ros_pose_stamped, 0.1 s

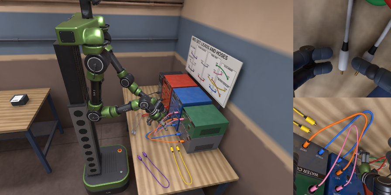R 437 -282 261, 22 22 -95, -71 70 0, 126, tips 0 -75 146, 12 74 147, -12 74 147. L 589 -25 10, 3 -12 -99, 96 27 0, 24, tips 0 21 130, 12 -20 131, -12 -20 131. Base. Camera 164 -1067 1061, 19 80 -56, 98 -20 4
right_pose: {position: {x: 0.4370, y: -0.2816, z: 0.2612}, orientation: {x: -0.381, y: 0.911, z: 0.059, w: 0.145}}
right_gripper: {position: 0.1261}
right_thumb: {thumb_x: 0.0000, thumb_y: -0.0753, thumb_z: 0.1457}
right_index: {index_x: 0.0115, index_y: 0.0739, index_z: 0.1466}
right_middle: {middle_x: -0.0115, middle_y: 0.0739, middle_z: 0.1470}
left_pose: {position: {x: 0.5889, y: -0.0251, z: 0.0099}, orientation: {x: 0.601, y: 0.797, z: -0.039, w: 0.048}}
left_gripper: {position: 0.0238}
left_thumb: {thumb_x: 0.0000, thumb_y: 0.0209, thumb_z: 0.1296}
left_index: {index_x: 0.0115, index_y: -0.0202, index_z: 0.1307}
left_middle: {middle_x: -0.0115, middle_y: -0.0199, middle_z: 0.1312}
base: {forward: 0.0000, left: 0.0000, turn_left: 0.000}

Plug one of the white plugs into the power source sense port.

right_pose: {position: {x: 0.4370, y: -0.2814, z: 0.2613}, orientation: {x: -0.381, y: 0.911, z: 0.059, w: 0.145}}
right_thumb: {thumb_x: 0.0000, thumb_y: -0.0754, thumb_z: 0.1456}
right_index: {index_x: 0.0115, index_y: 0.0740, index_z: 0.1465}
right_middle: {middle_x: -0.0115, middle_y: 0.0738, middle_z: 0.1471}
left_pose: {position: {x: 0.5892, y: -0.0246, z: 0.0048}, orientation: {x: 0.601, y: 0.797, z: -0.039, w: 0.048}}
left_gripper: {position: 0.0241}
left_thumb: {thumb_x: 0.0000, thumb_y: 0.0203, thumb_z: 0.1296}
left_index: {index_x: 0.0115, index_y: -0.0201, index_z: 0.1309}
left_middle: {middle_x: -0.0115, middle_y: -0.0201, middle_z: 0.1313}
base: {forward: 0.0000, left: -0.0001, turn_left: 0.000}
